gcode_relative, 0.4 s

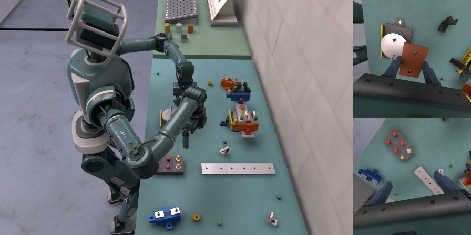R 346 -338 224, 0 0 -100, 68 73 0, 110. L 395 -51 127, 0 0 -100, 97 -25 0, 55. Base. Camera 71 -1084 1110, 19 68 -70, 97 -25 2

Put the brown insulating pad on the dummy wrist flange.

T2 G91 G1 X-0.2 Y0.2 Z-8.1 A0.0 B0.0 C0.0 S45.2
